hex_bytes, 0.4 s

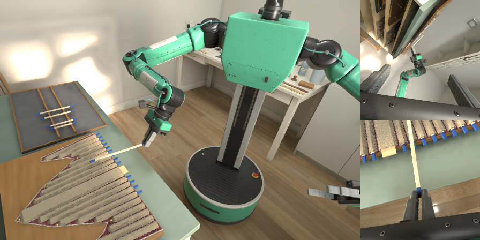R -87 548 613, -42 87 -26, -54 -1 84, 7. L 466 501 391, -97 8 21, -19 -82 -54, 110. Base. Camera 628, 5 57 82, 100 -8 0

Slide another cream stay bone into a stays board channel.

6A33867477E7802837FFF8027FF7FC800800800000800800800
